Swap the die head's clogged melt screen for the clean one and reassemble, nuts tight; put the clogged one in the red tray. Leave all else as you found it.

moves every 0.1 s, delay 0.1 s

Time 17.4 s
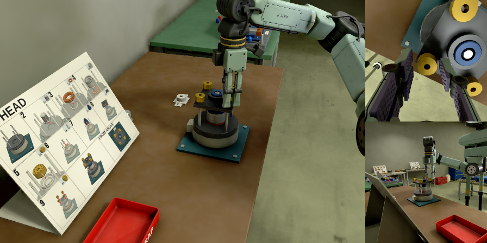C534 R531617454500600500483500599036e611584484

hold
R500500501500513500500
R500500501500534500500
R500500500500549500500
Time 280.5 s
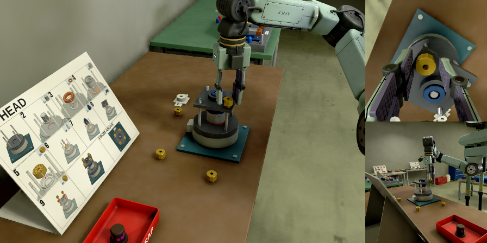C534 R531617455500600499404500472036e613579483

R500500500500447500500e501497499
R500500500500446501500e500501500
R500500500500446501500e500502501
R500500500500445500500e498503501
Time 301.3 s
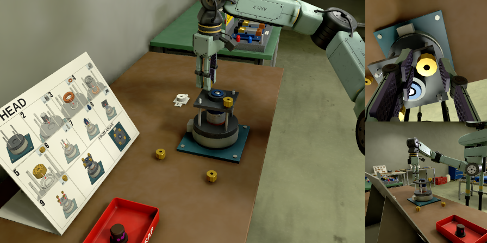C534 R519617480500600500552500585036e605581483

R500500500500468500500
R500500500500494500500
R500500500500523500500
R500500499500544500500
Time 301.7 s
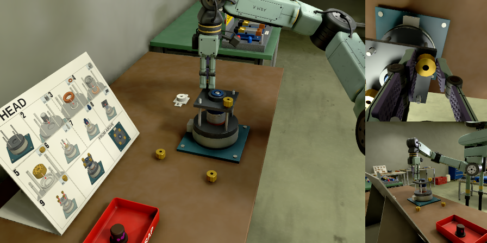C534 R519617480500600500523500597027e605582484

R500500499500554500500
R500500499500555500500e505482493
R500499499500556500500
R500499499500555500500
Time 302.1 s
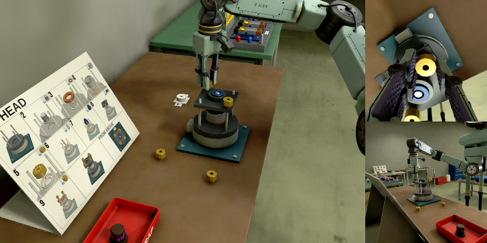C534 R519617480500600500585500552026e607576481

R500499500500554500500e502491497
R500499500500555500500e500497499
R500499500500554500500e500498499
R500499500500554500500e500500500
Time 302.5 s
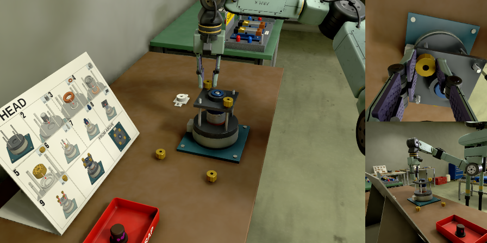C534 R519617480500600500593500464026e608571480

R500499500500555500500e500499500
R500499500500555500500e499500500
R500499500500555500500
R500499500500554500500e500501500
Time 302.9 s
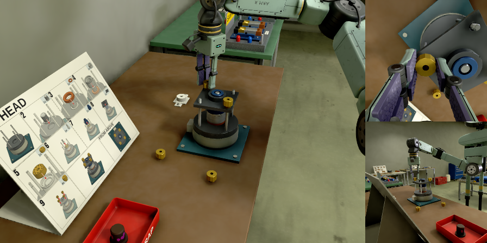C534 R519617480500600500546500411026e608571480

R501499500500555500500e500502501
R501499500500554500500e500504502
R501499500500554500500
R501499500500556500500e500500500
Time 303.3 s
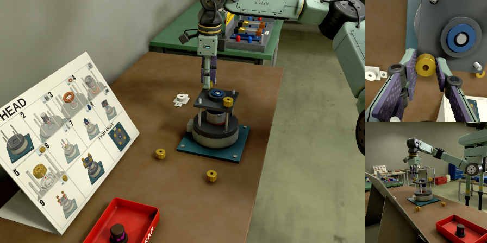C534 R518617480500600500458500409026e608571479

R501499499500556500500e500501500
R501499499499555500500e500502501
R501499499499555500500e500500500
R501499499499555500500e501497499
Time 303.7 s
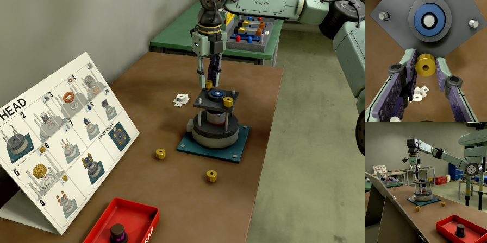C534 R519617480500600500408500460026e608571480

R501499499499555500500e500500500
R501499499500554500500e500500500
R501499499500555500500e500503501
R501499499499554500500
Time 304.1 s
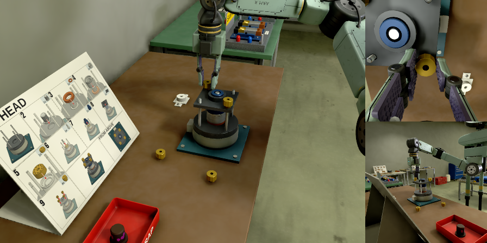C534 R519617480500600500413500549026e608571480

R501499499499555500500
R500499499500551500500e502485493
R500498499500532500500
hold
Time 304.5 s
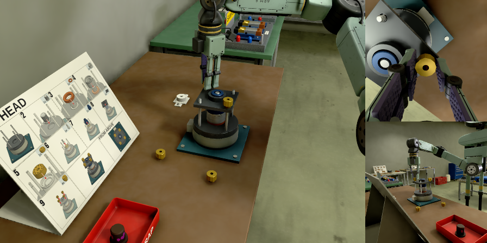C534 R519617480500600500461500592026e608567478

hold
hold
R500498499500501500514
R500499499500499500510
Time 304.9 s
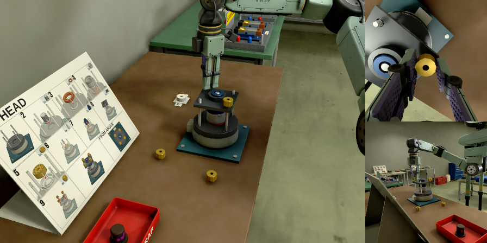C534 R519617480500600500465500594026e609566477

R500499499500479500500
R500500500500457500500
R500501500500447500500
R500501500500445500500
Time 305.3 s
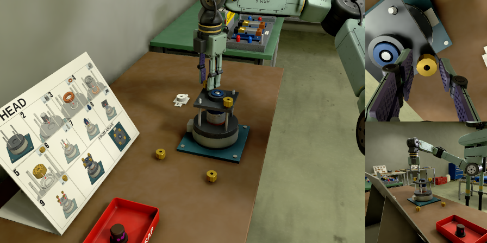C534 R519617480500600500431500572036e608569478

R500500500500444500500
R500500500500444500500e495518507
R500500500500444500500
R500500500500446500500
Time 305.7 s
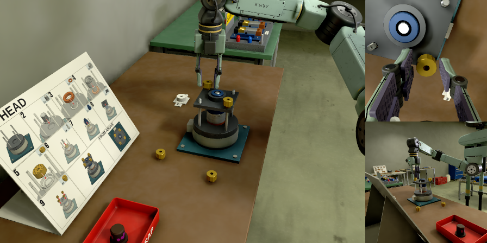C534 R519617480500600500400500496036e607576482

R500500500500446500500e498506502
R500501500500446500500e499500500
R500500500501444500500
R500500500501445500500e500500500
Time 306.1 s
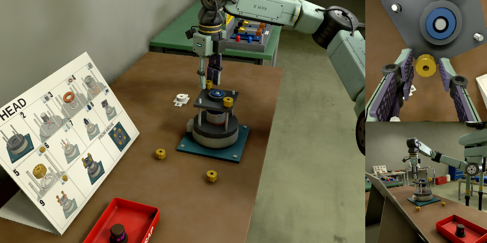C534 R519617480500600500435500424036e606580483

R500500500500445500500e500499500
R501499500500446500500e499503501
R500500500500445500500e500498499
R500501500500445500500
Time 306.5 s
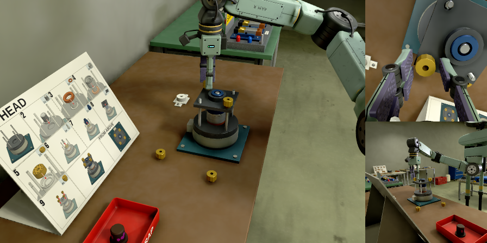C534 R519617480500600500522500402036e606580483

R500500500500445500500e501496499
R500500500500445500500
R500499500500445500500e499501500
R500500500500445500500e501497499
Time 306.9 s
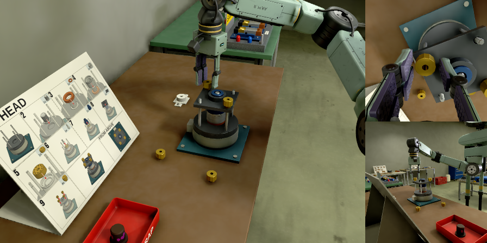C534 R519617480500600500581500441036e606580483

R500500500500445500500
R500500500500445500500e500499500
R500501501500446500500e501497499
R500500501500445500500
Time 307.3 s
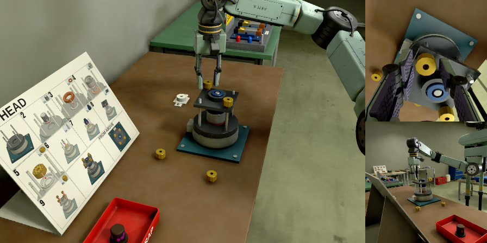C534 R519617480500600500595500530036e606580483

R500499500500446500500e500498499
R500500500500445500500
R500500499500445500500e499506502
R500500499500449500482
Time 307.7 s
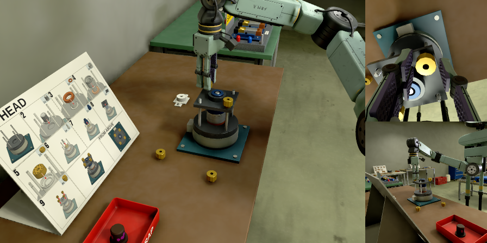C534 R519617480500600500552500585036e606580483

R500500500500469500500
R500500500500495500500
R500500500500523500500
R500500499500544500500
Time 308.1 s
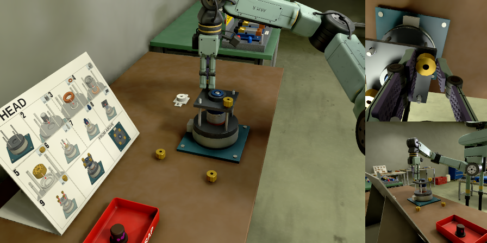C534 R519617480500600500523500597027e605583484

R500500499500553500500
R500500499500555500500
R500500500500554500500
R500500500500555500500e505482493
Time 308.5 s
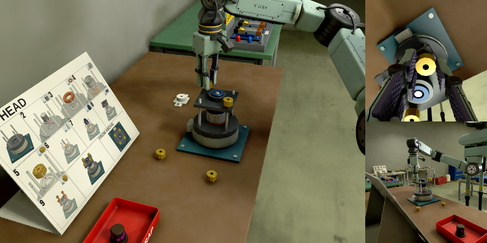C534 R519617480500600500590500543026e607577482

R500500500500555500500
R500500500500556500500
R500500500500555500500e500496498
R500500500500555500500e499500500
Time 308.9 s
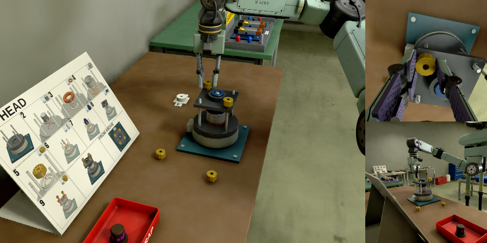C534 R519617480500600500596500473026e608571479

R500500500500555500500e499504502
R500500500500555500500
R500500500500555500500e499501500
R501500500500555500500e500500500
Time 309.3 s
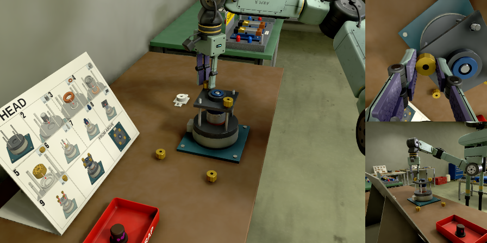C534 R519617480500600500547500412026e608571479

R501500500500555500500e499504502
R501500500500554500500
R501499500499554500500e500500500
R501499500500555500500e499501500
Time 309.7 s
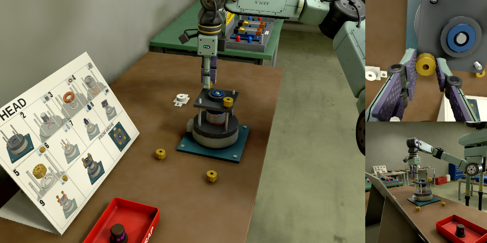C534 R518617480499600500456500410026e608571480

R501499499499554499500e500498499
R501499499499554500500e500500500
R501499499500555500500e500500500
R501499499500555500500e500502501
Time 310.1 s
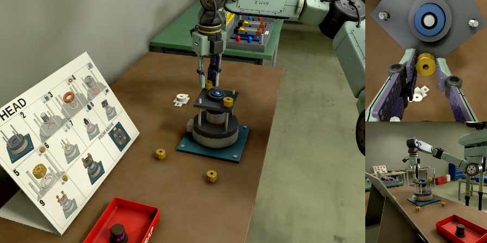C534 R519617480500600500405500470026e608571479

R501499499499554500500
R501499499499554500500e500502501
R501499499500554500500
R501499498500555500500e499503501
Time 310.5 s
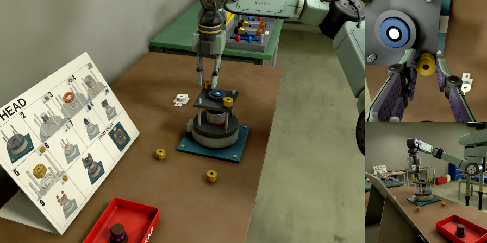C534 R519617480500600500409500541026e608571479

R501499498500554500500
R500499499499550500500e501493497
R500499499499531500500
R500499499500511500500
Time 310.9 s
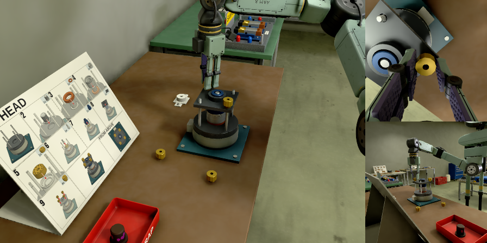C534 R519617480500600500461500592026e608569479

hold
hold
R500499499500501500515
R500499499500498500510
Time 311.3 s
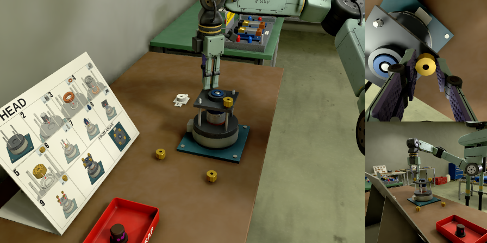C534 R519617480500600500466500594026e608569478

R500499499500478500500
R500500500500457500500
R500500500500447500500
R500500500500445500500
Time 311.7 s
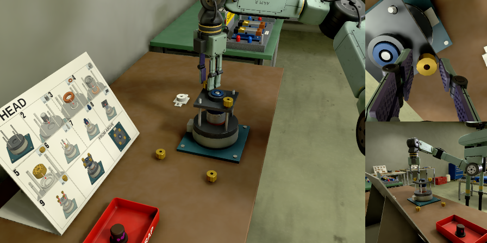C534 R519617480500600500431500572036e608571480

R500500500500444500500e495519507
R500500500500444500500
R500500500500444500500
R500500500500445500500e498502501
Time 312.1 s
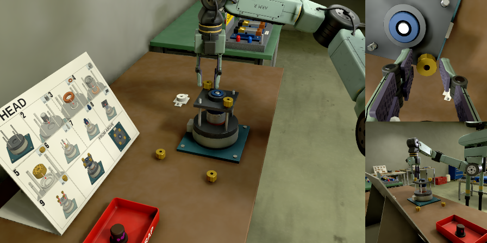C534 R519617480500600500401500487036e606580483

R500501500500445500500
R500500500500446500500e499502501
R500500500500446500500e500496499
R500499500501445500500
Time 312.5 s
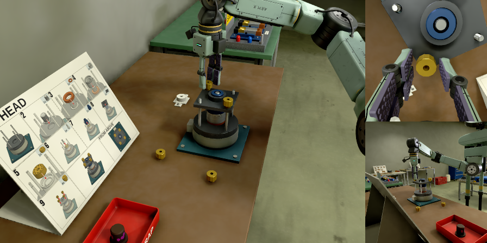C534 R519617480500600499435500424036e606581483

R500500500500446500500e500501500
R500501500500446500500e500498499
R500500500500446500500
R500499500500445500500e500499500
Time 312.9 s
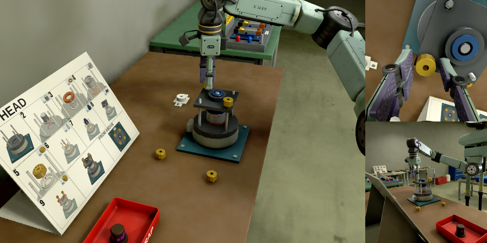C534 R519617480500600500511500401036e606580483

R499500500500445500500e501497499
R500500500500445500500e501497499
R500500500500445500500e501500500
R500500500500445500500
